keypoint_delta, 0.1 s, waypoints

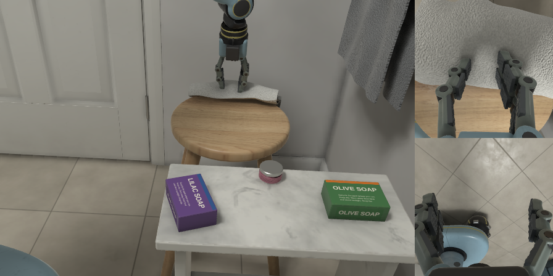R -260 378 -219, 0 100 1, -73 0 -68, 104. L 81 472 962, 4 99 15, 100 -2 -9, 36. Camera 955, 2 56 83, 100 -4 0

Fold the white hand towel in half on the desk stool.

R500500501500500498500500498 L500503500501499501501499500
